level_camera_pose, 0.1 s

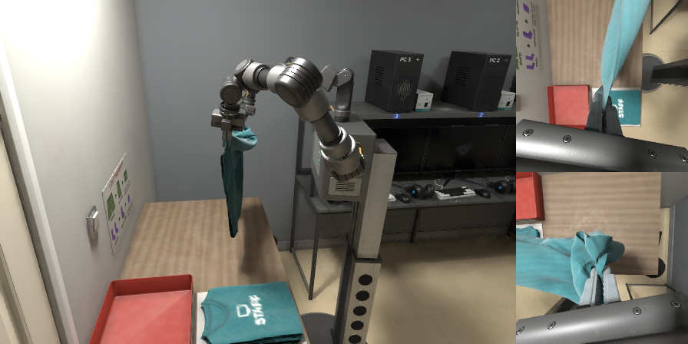R -73 464 1658, -24 96 -15, -34 6 94, 7. L -106 388 1176, -11 96 26, 99 14 -9, 3. Base. Camera 1025, 1 39 92, 100 -2 0
R482616665476596485466506594007 L473597544489596526599514491003 B500500500

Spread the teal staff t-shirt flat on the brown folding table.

R483622661471593476457510590004 L472586547479594526596524489000
